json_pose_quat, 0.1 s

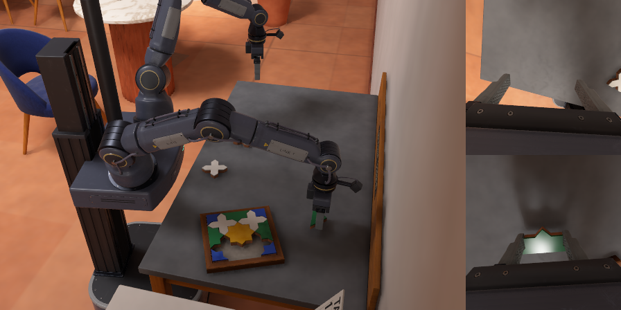R 654 -270 45, 0 0 -100, -15 -99 0, 62. L 424 417 163, 1 1 -100, 6 -100 -1, 110. Base. Camera 530 -1277 1044, -10 79 -61, 99 10 -3
{"right": {"position": [0.654, -0.270, 0.045], "rotation": [0.002, -0.997, 0.074, 0.000], "gripper": 0.062}, "left": {"position": [0.424, 0.417, 0.163], "rotation": [0.003, -0.999, -0.032, -0.003], "gripper": 0.110}, "base": [0.000, 0.000, 0.000]}

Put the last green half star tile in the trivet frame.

{"right": {"position": [0.650, -0.271, 0.050], "rotation": [0.002, -0.999, 0.048, -0.002], "gripper": 0.051}, "left": {"gripper": 0.109}}
